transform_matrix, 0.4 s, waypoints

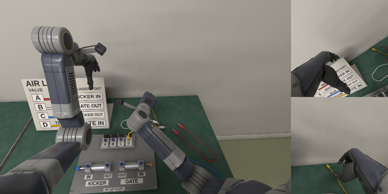R 581 -18 150, 53 9 -84, 73 -55 40, 14, tips 15 26 125, 15 67 125, 6 44 74, -10 40 66, -22 39 59. L 560 194 343, 0 0 -100, -100 0 0, 96, tips 15 12 123, 21 -106 124, 4 -106 125, -13 -107 122, -28 -104 102. Base. Camera 113 -3 695, 68 -3 -74, -5 -100 0
right matrix: 0.425 0.733 0.531 0.581 0.830 -0.550 0.095 -0.018 0.362 0.401 -0.842 0.150; gripper: 0.014; thumb: 0.015 0.026 0.125; index: 0.015 0.067 0.125; middle: 0.006 0.044 0.074; ring: -0.010 0.040 0.066; little: -0.022 0.039 0.059
left matrix: 0.000 -1.000 -0.002 0.560 -1.000 0.000 0.000 0.194 0.000 0.002 -1.000 0.343; gripper: 0.096; thumb: 0.015 0.012 0.123; index: 0.021 -0.106 0.124; middle: 0.004 -0.106 0.125; ring: -0.013 -0.107 0.122; little: -0.028 -0.104 0.102
base: 0.000 0.000 0.000

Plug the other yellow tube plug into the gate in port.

right matrix: 0.656 0.515 0.552 0.665 0.477 -0.850 0.225 -0.038 0.585 0.116 -0.803 0.105; gripper: 0.015; ring: -0.010 0.041 0.065; little: -0.021 0.039 0.060
